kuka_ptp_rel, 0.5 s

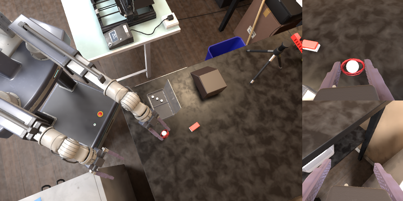R joints 4 2 7 0 -47 0, 619 -205 57, 68 -4 -74, -6 -100 0, 80. L joints -12 64 86 2 -43 -3, 757 17 70, 71 -17 -68, -24 -97 0, 43. Torso joints 623. Camera 757 -107 962, -13 26 -96, 92 40 -1

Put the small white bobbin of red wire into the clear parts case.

L: PTP_REL {A1 11.65, A2 -6.0, A3 -6.4, A4 26.39, A5 -9.43, A6 -38.44}
L: GRIP(38.3)
